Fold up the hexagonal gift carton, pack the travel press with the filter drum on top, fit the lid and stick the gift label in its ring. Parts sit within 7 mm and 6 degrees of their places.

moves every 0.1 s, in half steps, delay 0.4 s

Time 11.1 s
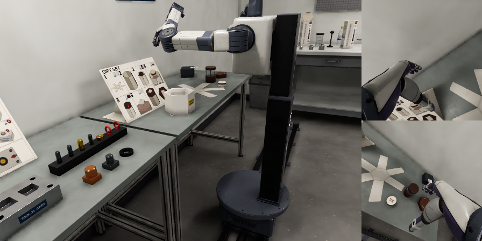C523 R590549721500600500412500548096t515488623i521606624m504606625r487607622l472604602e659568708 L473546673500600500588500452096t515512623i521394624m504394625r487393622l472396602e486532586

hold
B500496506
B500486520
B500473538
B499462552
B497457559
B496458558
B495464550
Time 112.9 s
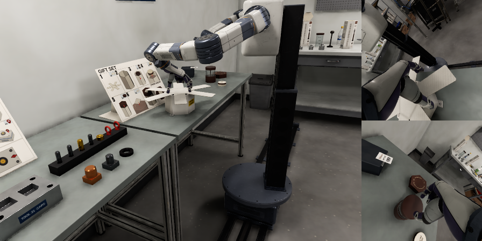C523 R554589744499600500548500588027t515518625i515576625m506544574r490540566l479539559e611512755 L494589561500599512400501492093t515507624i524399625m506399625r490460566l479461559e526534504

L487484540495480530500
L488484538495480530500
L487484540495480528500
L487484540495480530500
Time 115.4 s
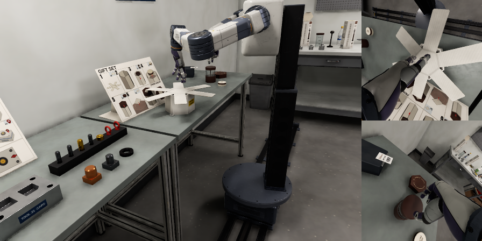C523 R554589744499600500548500588027t515518625i515576625m506544574r490540566l479539559e611511755 L482577588436575484438437454035t568405579i527358598m504351607r483367608l460394599e519532511

Lt478518513i501526518m501583443r507593457l519581480
Lt481513506r508554441l515563456
Lt488508503i500510505r504513460l510525457
Lt497503501r499500485l504502481
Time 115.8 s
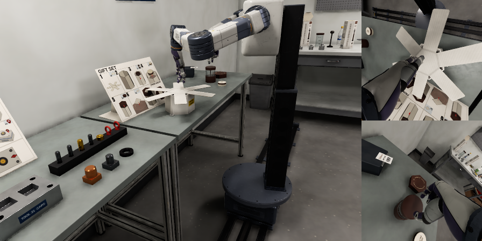C523 R554589744499600500548500588027t515518625i515576625m506544574r490540566l479539559e611511755 L482577588436575484438437454006t554404585i528367607m505400626r484387618l460389595e519532511

Lt499502501m500500498r500499494l501499494
L498510499l500499496
L496528499t500502500m500500499l500499497
L497540497t499501499
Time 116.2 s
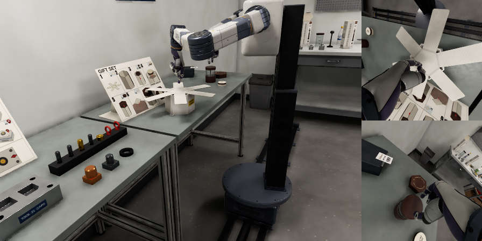C523 R554589744499600500548500588027t515518625i515576625m506544574r490540566l479539559e611511755 L482577588436575484438437454000t533420595i529389621m505460566r491463563l478464559e519532511

L497542497t500501499
L499540497
L500534500
L502532501
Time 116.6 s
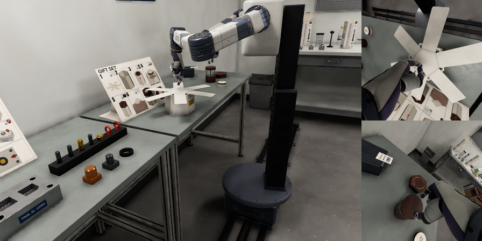C523 R554589744499600500548500588027t515518625i515576625m506544574r490540566l479539559e611511755 L482581588436575483438437454000t533422595i529390621m505460564r490462559l478463555e519533511

L500532500
L498540499
L498548499i501496499
L500554500
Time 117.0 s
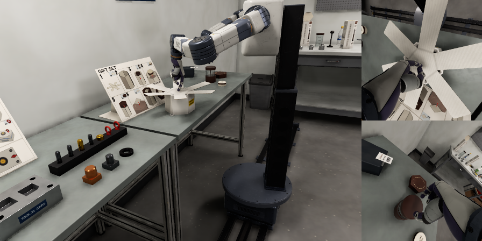C523 R554588744499600500548500588027t515518625i515576625m506544574r490540566l479539559e611511755 L482588588436575484438437454000t533422594i529391622m505460564r490462559l478463555e521536511

L500556500i501496499
L500556500
L499556502i501497499
L499552502i501497498
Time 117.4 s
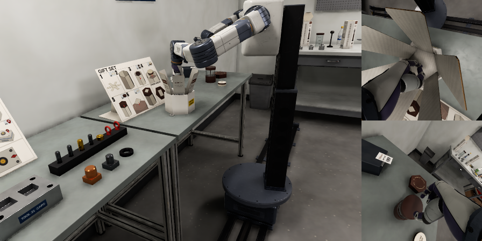C523 R554589744499600500548500588027t515518625i515576625m506544574r490540566l479539559e611511755 L482597588436575484437437454000t533422594i528391622m505460564r490462559l478463555e521539511

L500538500i500497498
L501528498
L500522500i500500499
L500514500i500501500
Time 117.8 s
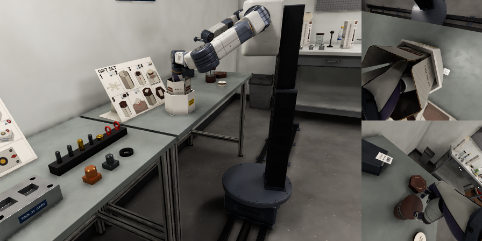C523 R554589744499600500548500588027t515518625i515576625m506544574r490540566l479539559e611511755 L482609588436575483438437454000t533422594i529389621m505460564r490462559l478463555e523544513

L500508500
Ll500500499
Li501501501
hold
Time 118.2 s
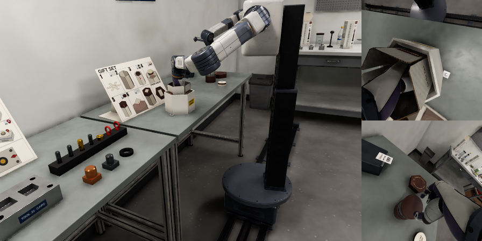C523 R554588744499600500548500588027t515518625i515576625m506544574r490540566l479539559e611511755 L482614588436575484438437454000t533422594i529388620m505460564r490462559l478463555e524547513

R500510500t500488500i500512500 L497488501i501501501
R501526503501500498500t500476500i500524500 L497468501e494482498
R501534503t500474499i500526499 L497444501
R499534502t500480498 L500424500i499501500
R499530502i501509498 L503414499
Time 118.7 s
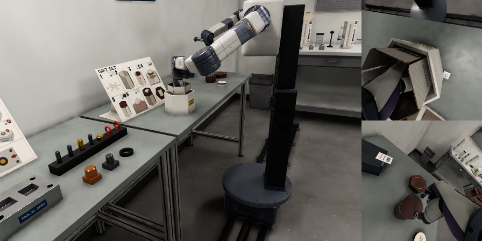C523 R554588744499600500548500588027t515518625i515576625m506544574r490540566l479539559e611511755 L482615588436575484437437454000t533422594i529389621m505460564r490462559l478463554e524547513

R500526500i500504499 L500410500l500500501
R500520500 L497410501
R500510500 L500412500
L501412498e488460498
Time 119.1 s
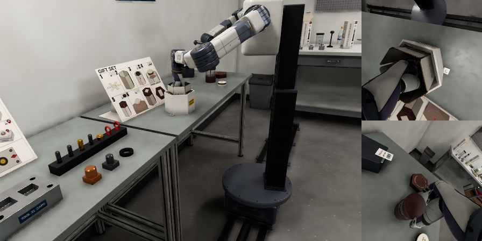C523 R554595744500600500548500588066t515492624i515602625m506544574r490540566l479539559e608512755 L482604588436575484438437454000t533422594i529390621m505460564r490462559l478463554e523543512

L500414500
L500426500
L499446502
L497468501
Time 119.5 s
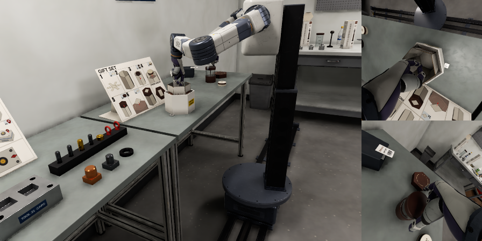C523 R554599744500600500548500588072t515488623i515606624m506544574r490540566l479539559e606513755 L482584588436575484438437454000t533422594i529391621m505460564r490462559l478463555e521536511

hold
hold
hold
Rt500516501i500488502 L497500489506494495500
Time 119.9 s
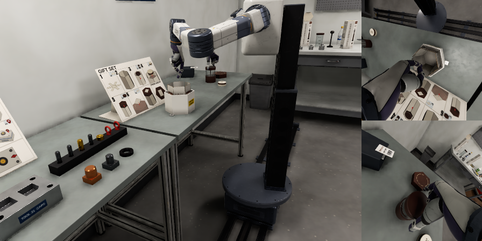C523 R554599744500600500548500588072t515488623i515606624m506544574r490540566l479539559e606513755 L482569588436575484438437454000t533422594i529391621m505460564r490462559l478463555e518529511

L492498472509486490500
Rt500514501i500487501 L489498457515480486500
Rt499500500i500489500 L485498447518476483500
Rt500504500i500497500 L485498443519476481500
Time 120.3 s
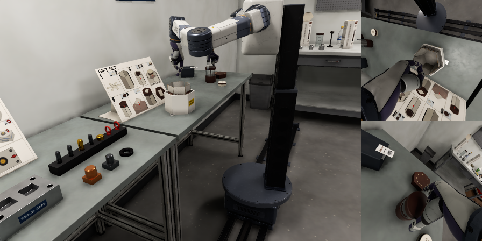C523 R554599744500600500548500588072t515488623i515606624m506544574r490540566l479539559e606512755 L482567588436575484438437454000t533422594i529391621m505460564r490462559l478463555e518528512

Rt500514500i500491501m500500498r500500498l500500499 L485498443519474481500
Rt501526499i501486501m500500497r500500497l500500497 L485496443521474481500
R498496499t501526499i501480501m500500497l501500497 L483494440521474481500
R497478495500504500500i501476500m500500497r500500497 L483496440519474481500
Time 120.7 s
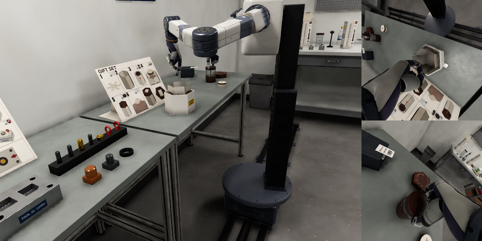C523 R554599744500600500548500588052t515501624i515593625m506544574r490540566l479539559e606513755 L480567580446582484439448440000t533422594i529391621m505460564r490462559l478463555e524528504

R492460485500508500500i501475500m500500497r500500497l501501497 L483496442519474481500
R484456459500516500500m500500497 L481498440519474481500
R475458433500524500500m500500497r500500497 L480498437519474481500
R466464416501530498500t501523498m500500497r500500497l500500498e414484486 L480500437519474481500
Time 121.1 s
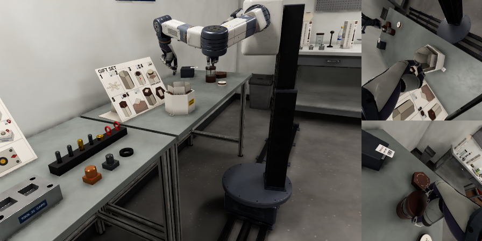C523 R554599744500600500548500588049t515505624i515594625m506544571r490540564l479539557e606512755 L477566567461591488446467422000t533422594i529391621m505460564r490462559l478463555e532526496

R462468408499534497500 L481498440521472481500e519492485
R462470408498536499500m500500497r500501497l500500498 L483500442521474481500
R464470409500538500500 L483500440519474481500
R466470409500538500500e415480463 L485500443519474481500
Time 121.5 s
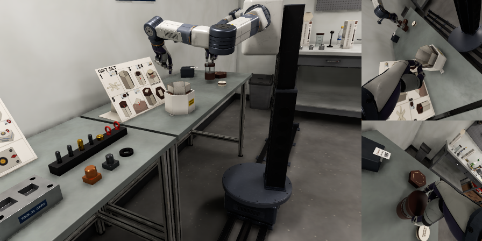C523 R551591736500600500558500582049t515505625i515593626m506544568r490540561l479540554e600511754 L474566555477597495459486410000t533422594i529391621m505460564r490462559l478463555e537525491

R466468409498538499500m500501498r499501499l500501499 L485498447518476483500
R464468409498538499500e428482456 L489500457512482487500
R464472409498536499500 L493500470507488492500
R464472409498536499500r500502499l500501500 L496500486504492495500
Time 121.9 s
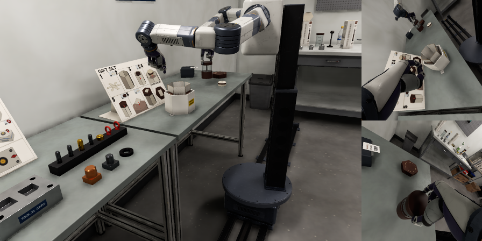C523 R543584716500600501577500564049t515505624i515593626m506544564r490541557l479540552e580508748 L470566542492599507478505403000t533422594i529391621m505460564r490462559l478463555e541524489

R464468407498536499500 L499498496
R462468406498538499500 L502500501500500500500
R462470406499538502500e449488450
R462470406499538502500
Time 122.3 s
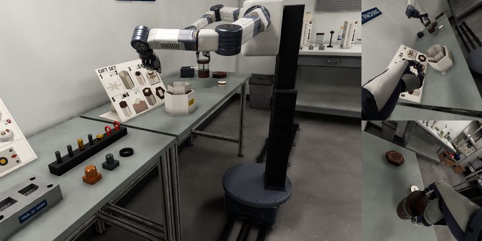C523 R535578697500600501591500541049t515505624i515593626m506545563r490541557l479541551e564504739 L468565533500599516493516402000t533422594i529391621m505460564r490462559l478463555e542525488

R462466406498538499500
R464468409498536499500
R461468410499536502500
R462468408499538502500
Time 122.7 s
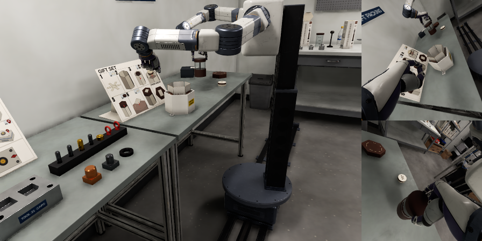C523 R527571677500600500599500515049t515505624i515593626m506545562r490543556l478542551e552502729 L468565533501599517494517402000t533422594i529391621m505460564r490462559l478463555e542525488

R462468406497538501500
R464470409497536501500e473486447
R463470411500536500500
R463474413500536500500e476500449
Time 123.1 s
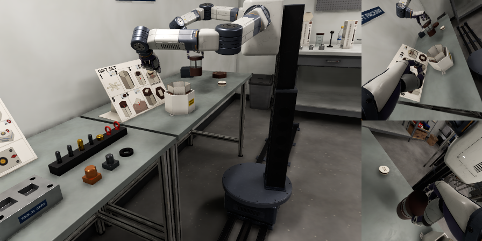C523 R519564658500600501599500488049t515505624i515593626m506545562r490543556l478542551e542501717 L468565533501599517494517402000t533422594i529391621m505460564r490462559l478463555e542525488

R463478411497538501500
R463482411497538501500
R464484407499536502500 L500500500
R465490405499536502500
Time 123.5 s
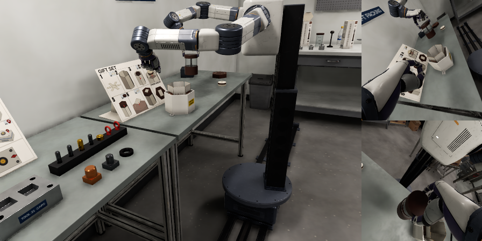C523 R511558638501600501592500461049t515505624i515593626m506545562r490543556l478542551e536498705 L468565533501599517494517402000t533422594i529391621m505460564r490462559l478463555e542525488

R465496405499536502500
R464500409499532502500e487512435
R464500415499530502500e488530438
R470502434499526502500e491538455
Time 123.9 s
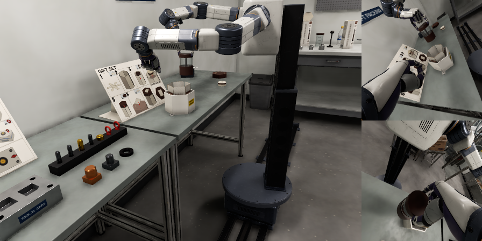C523 R503554618501600500578499438049t515505624i515593626m506545562r490543556l478542551e531498693 L468565533501599517494517402000t533422594i529391621m505460564r490462559l478463555e542525488

R478504455499520502500
R488504477499512502500e498514487
hold
hold
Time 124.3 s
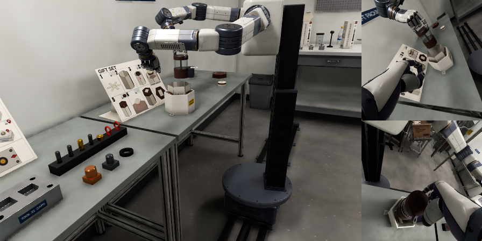C523 R496554598501600500561500421049t515505624i515593626m506545562r490543556l478542551e528501678 L468565533501599517494517402000t533422594i529391621m505460564r490462559l478463555e542525488

R499498502499500502500
hold
R500502500
R497518501502500494500
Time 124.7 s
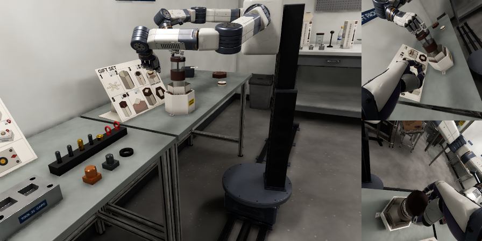C523 R493554592501600500553500415049t515505624i515593626m506545562r490543556l478542551e527505674 L468565533501599517494517402000t533422594i529391621m505460564r490462559l478463555e542524488

R494538500501500490500
R496556499500500492500
R499568497
R501572498
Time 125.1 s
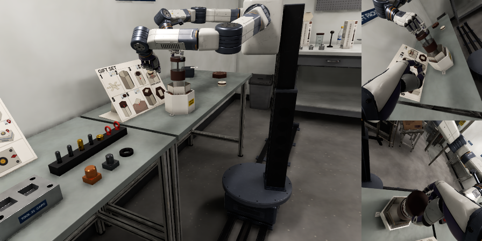C523 R493555592500600500553500415049t515505624i515593626m506545562r490543556l478542551e527505674 L468565533501599517494517402000t533422594i529391621m505460564r490462559l478463555e542524488

R503576499e502558492
R501576498
R498574499
R499576502
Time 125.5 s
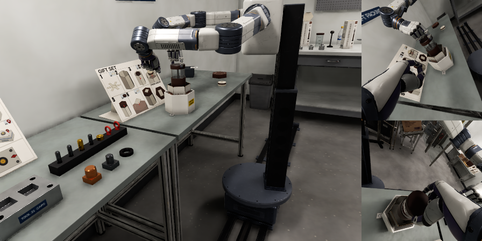C523 R492566592505600501552498415049t515505624i515593626m506545562r490543556l478542551e527512671 L468565533501599517494517402000t533422594i529391621m505460564r490462559l478463555e542524488

R499572502
R500558500
R502540501e507530492
R502526501t500522498
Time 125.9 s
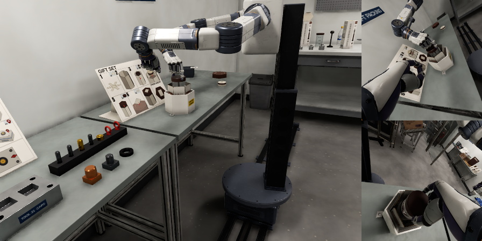C523 R492582592505600501553498415049t515505624i515593626m506545562r490543556l478542551e528524669 L468565533501599517494517402000t533422594i529391621m505460564r490462559l478463555e542524488

R502518501e506522495
R500508500
hold
R500498500
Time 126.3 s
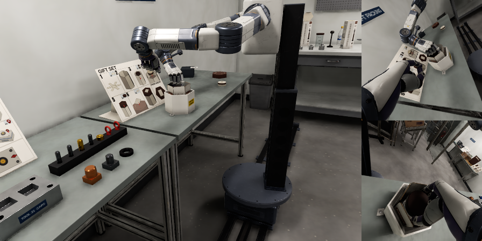C523 R492596592505600501553498415049t515505624i515593626m506545562r490543556l478542551e529531667 L468565533501599517494517402000t533422594i529391621m505460564r490462559l478463555e542524488

hold
R500500500t501517499i502482500
Rt500506500i500494501
Rt500499500i500501500
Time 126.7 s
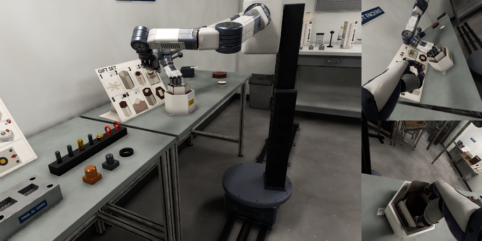C523 R492598592505600501553498415049t515505624i515593626m506545562r490543556l478542551e530534666 L468565533501599517494517402000t533422594i529391621m505460564r490462559l478463555e542523488

Rt500497500i499503500
Rt500495500i500504500
hold
hold
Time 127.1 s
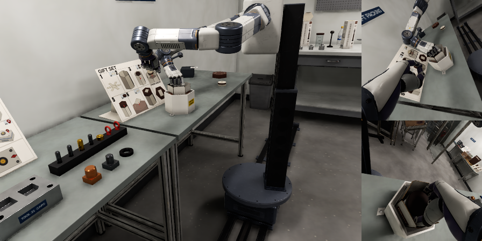C523 R492598592505600501553498415049t514505624i515593625m506545562r490543556l478542551e530534666 L468565533501599517494517402000t533422594i529391621m505460564r490462559l478463555e542523488

Rt500496499i500497500
R499496502
R499476502
R499450504t499495500
R505426510500498500500
